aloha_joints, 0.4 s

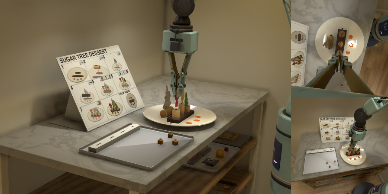R joints -6 17 129 0 34 120, 563 61 134, 0 0 -100, -92 40 0, 1. Torso joints 19. Base. Camera 583 1933 608, 6 -96 -26, -100 -7 4
[-0.112, 0.299, 2.244, 0.006, 0.597, 2.088, 0.01, 0.019, 0.000, 0.000, 0.000]

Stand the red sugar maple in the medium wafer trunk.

[-0.109, 0.304, 2.247, 0.009, 0.590, 2.083, 0.00, 0.019, 0.000, 0.000, 0.000]
